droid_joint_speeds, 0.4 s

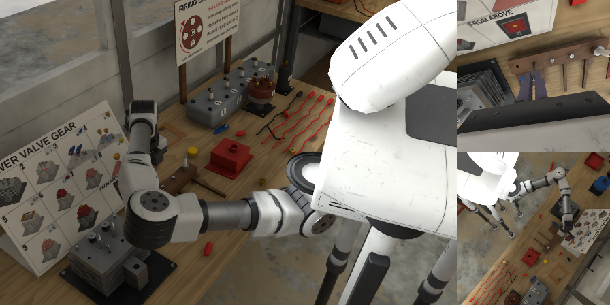R joints -44 104 89 111 76 86 -51, 687 -101 124, 0 0 -100, -29 -96 0, 7. Torso joints 644. Base. Camera 256 667 957, 20 -74 -64, -95 -30 5

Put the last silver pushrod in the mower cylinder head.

[0.00, 0.02, -0.02, -0.01, -0.03, 0.02, 0.00, 1.00, 0.000, 0.000, 0.000, 0.000]
